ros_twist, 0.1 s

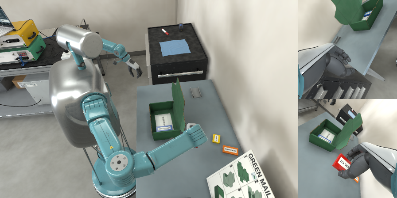R 414 -443 204, 1 0 -100, 57 82 1, 46, tips 15 14 125, 21 75 125, 4 76 126. L 375 264 117, 0 0 -100, -71 70 0, 23, tips 15 -28 124, 21 -66 125, 4 -66 125. Base. Camera 113 -855 988, 21 68 -70, 92 -38 -9

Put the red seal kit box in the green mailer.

right_twist: {linear: {x: -0.067, y: 0.040, z: 0.004}, angular: {x: -0.01, y: 0.02, z: 0.42}}
right_gripper: {position: 0.032}
right_thumb: {thumb_x: 0.000, thumb_y: 0.000, thumb_z: 0.000}
right_index: {index_x: 0.000, index_y: 0.000, index_z: 0.000}
right_middle: {middle_x: 0.000, middle_y: 0.000, middle_z: 0.000}
left_twist: {linear: {x: 0.000, y: 0.000, z: 0.000}, angular: {x: 0.00, y: 0.00, z: 0.00}}
left_gripper: {position: 0.024}
left_thumb: {thumb_x: 0.000, thumb_y: 0.000, thumb_z: 0.000}
left_index: {index_x: 0.000, index_y: 0.000, index_z: 0.000}
left_middle: {middle_x: 0.000, middle_y: 0.000, middle_z: 0.000}
cmd_vel: {linear: {x: 0.000, y: 0.000}, angular: {z: 0.00}}
